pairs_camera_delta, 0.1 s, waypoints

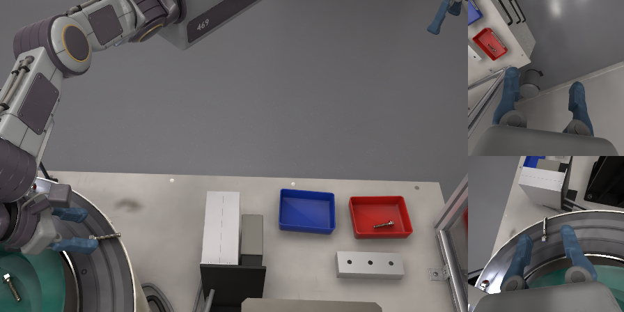R -226 110 686, 57 24 78, 44 71 -54, 41. L 435 -284 957, 0 61 80, 69 -58 44, 72. Base. Camera 975, 0 -60 -80

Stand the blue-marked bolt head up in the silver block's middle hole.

R: position x=+1 y=+11 z=+17 rotation rx=+0.0 ry=-0.6 rz=-0.5 | L: position x=+0 y=+0 z=+0 | base forward=+0 left=+0 turn_left=+0.1
